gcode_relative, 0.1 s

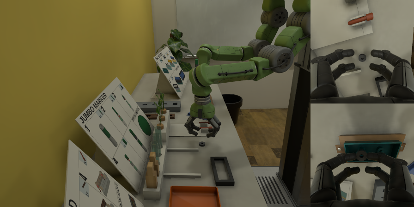R 431 -120 37, 7 0 -100, 1 100 0, 20, tips 18 -19 131, 18 17 131, -18 14 130, -18 -13 130. L 460 330 40, -2 -7 -100, -95 30 0, 34, tips 18 25 130, 18 -25 130, -18 -25 130, -18 26 130. Base. Camera 525 1158 526, 13 -92 -38, -99 -11 -8

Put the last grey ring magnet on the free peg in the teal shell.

T1 G91 G1 X-0.5 Y-0.3 Z-3.0 A0.0 B0.0 C0.0 S4.9
